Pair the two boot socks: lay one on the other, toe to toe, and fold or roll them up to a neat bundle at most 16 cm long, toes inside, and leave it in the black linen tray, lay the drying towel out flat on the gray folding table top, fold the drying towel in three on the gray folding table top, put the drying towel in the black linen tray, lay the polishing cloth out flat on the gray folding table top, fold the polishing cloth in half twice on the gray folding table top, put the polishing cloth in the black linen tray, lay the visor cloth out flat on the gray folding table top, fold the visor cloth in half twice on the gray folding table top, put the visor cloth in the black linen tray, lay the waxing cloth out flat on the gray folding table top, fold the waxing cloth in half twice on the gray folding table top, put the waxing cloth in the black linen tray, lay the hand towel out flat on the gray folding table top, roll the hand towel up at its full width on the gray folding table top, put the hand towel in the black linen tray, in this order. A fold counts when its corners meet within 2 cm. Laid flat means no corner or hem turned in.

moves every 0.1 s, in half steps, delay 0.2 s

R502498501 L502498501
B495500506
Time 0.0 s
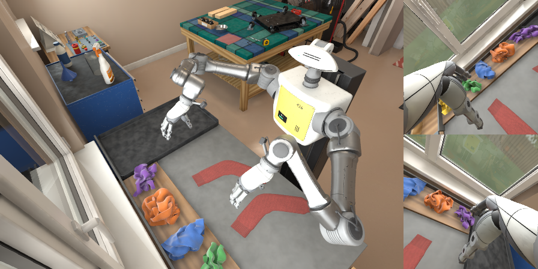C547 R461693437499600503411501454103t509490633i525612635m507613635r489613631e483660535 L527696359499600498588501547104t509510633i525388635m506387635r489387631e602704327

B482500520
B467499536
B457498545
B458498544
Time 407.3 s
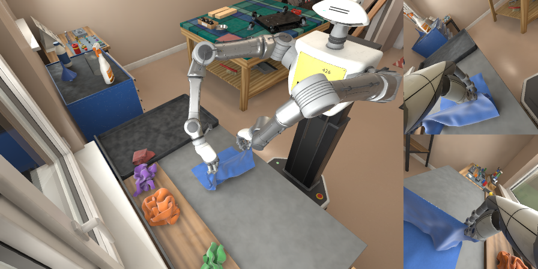C547 R496735414503600491553491416000t517541635i527555636m507558637r489551631e494632503 L541732446504600493566492425000t517457636i524441636m507444637r489448632e575610385

R484526526494500498500t503524491 L486526527495500497500t503473489
R486526524493500495500t503524491 L486524524495500497500t503473489
R484526523493502495500t503524491 L487524522493500495500t503473489
R484524523493502495500t503524491 L487524525493500495500t503473489
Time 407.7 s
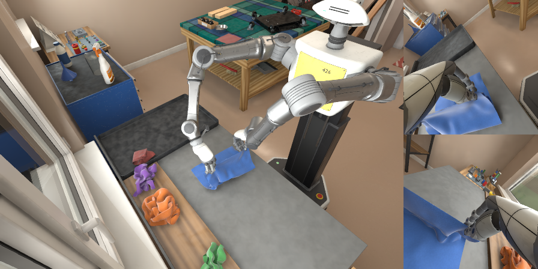C547 R493741418505599487553486416000t517541635i527555636m507558637r489551631e493639508 L538738451508599490565487425000t517457636i524441636m507444637r489448632e570615393

R484524523492500497500t503524491 L486522527492500497500t503473489
R484524526491500496500t503524490 L486522527492500497500t503473489
R484524526491500496500t503524490 L487522525493500495500t503473489
R484522526493500495500t503524490 L486522524493500495500t503473489
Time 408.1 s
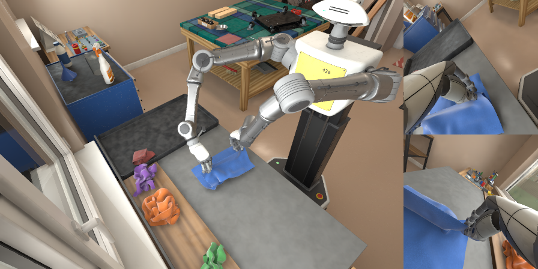C547 R489746423509598482552480417000t517541635i527555636m507558637r489551631e492647513 L534744456511598485565481426000t517457636i524441636m507444637r489448632e566619402

R484520526492500494500t503524491 L486522524492500494500t503473489
R484522526489500495500t503524491 L484520526492500494500t503473489
R485522528489500495500t503524491e507538507 L485520528492500494500t503473489
R486520527490500493500t503524491 L486520527490500493500t503473489
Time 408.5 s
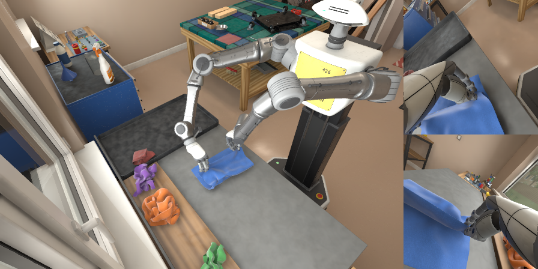C547 R486751428512596476551473418000t517541635i527555636m507558637r489551631e493655518 L531749461516597480564474427000t517457636i524441636m507444637r489448632e563623411

R486522524490500493500t503524491 L487522525490500493500t503473489
R486526524491500496500t503524491 L487524525490500493500t503473489e495544531
R487524522491500496500t503524491 L487522522492500494500t503473489
R490518518493500495500t503524490 L488516516493500495500t503473489
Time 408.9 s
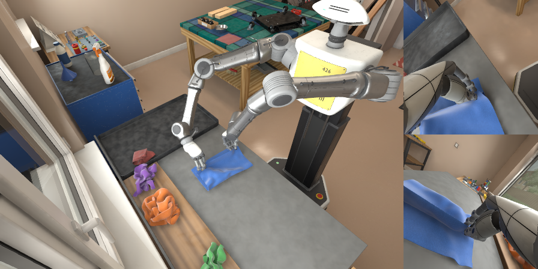C547 R482756433517593468549464421000t517541635i527555636m507558637r489551631e494662521 L527754466521594473562466429000t517457636i524441636m507444638r489448632e561629421

R495512511495500497500t503524490 L494510513495500497500t503473489e498530513
Rt503524491 Lt503473489
Rt503524491 Lt503473489
R503496500t503524491 Lt503473489
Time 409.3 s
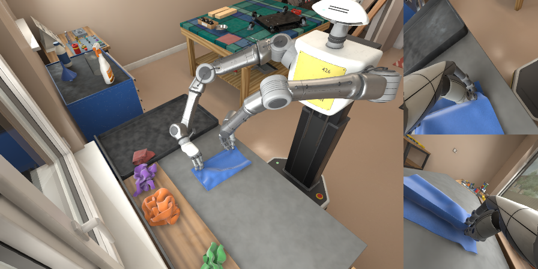C547 R479761437520591463548458423000t517541635i527555636m507558637r489551631e496669521 L524758470526592469560460431000t517457636i524441636m507444638r489448632e560636426

Rt503524491 L503498500t503473489
Rt503524491 Lt503473489
Rt503524491 Lt503473489
Rt503524490 Lt503473489
Rt503524490 Lt503473489
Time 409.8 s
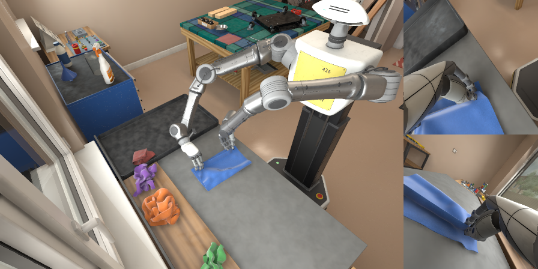C547 R479761437520591463548458423000t517541635i527555636m507558637r489551631e496669522 L524758470526591469560460431000t517457636i524441636m507444638r489448632e560636426

Rt503524491 Lt503473489
Rt503524491 Lt503473489
Rt503524491 Lt503473489
Rt503524491 Lt503473489
Rt503524491 Lt503473489
Rt503524491 Lt503473489
Rt503524490 Lt503473489
Rt503524490 Lt503473489
Rt503524490 Lt503473489
Rt503524491 Lt503473489
Rt503524491 Lt503473489
Rt503524491 Lt503473489
Rt503524491 Lt503473489
Rt503524491 Lt503473489
Rt503524491 Lt503473489
Rt503524491 Lt503473489
Rt503524491 Lt503473489
Rt503524490 Lt503473489
Rt503524490 Lt503473489
Rt503524491 Lt503473489
Rt503524491 Lt503473489
Rt503524491 Lt503473489
Rt503524491 Lt503473489
Rt503524491 Lt503473489
Rt503524491 Lt503473489
Rt503524490 Lt503473489
Rt503524490 Lt503473489
Rt503524491 Lt503473489
Rt503524491 Lt503473489
Rt503524491 Lt503473489
Rt503524491 Lt503473489
Rt503524491 Lt503473489
Rt503524491 Lt503473489
Rt503524490 Lt503473489
Rt503524490 Lt503473489
Rt503524491 Lt503473489
Rt503524491 Lt503473489
Rt503524491 Lt503473489
Rt503524491 Lt503473489
Rt503524491 Lt503473489
Rt503524491 Lt503473489
Rt503524490 Lt503473489
Rt503524490 Lt503473489
Rt503524491 Lt503473489
Rt503524491 Lt503473489
Rt503524491 Lt503473489
R502498501t503524491 L502500501t503473489
R500498500t503524491 L499500504t503473489e499518494
R499498502t503524491 L500502507t503473489
R499498502t503524490 L499502509t503473489e501522496
R499498502t503524490 L499502509t503473489
R499500502t503524491 L499502509t503473489e501522496
